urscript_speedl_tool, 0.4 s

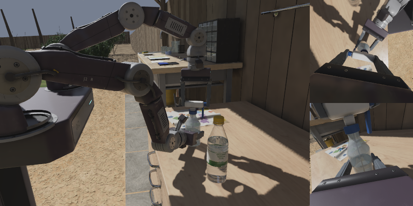R 150 402 862, 52 26 81, 84 1 -54, 64. L 156 266 852, 0 100 0, -96 0 27, 89. Camera 452, -1 29 96, 100 5 0

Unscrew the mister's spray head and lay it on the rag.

speedl(in_tool([0.000, 0.000, 0.000, 0.00, 0.00, 0.00]), a=5) # right
rq_move(129) # right
speedl(in_tool([-0.020, 0.008, -0.004, 0.00, 0.00, -1.90]), a=5) # left
rq_move(72) # left
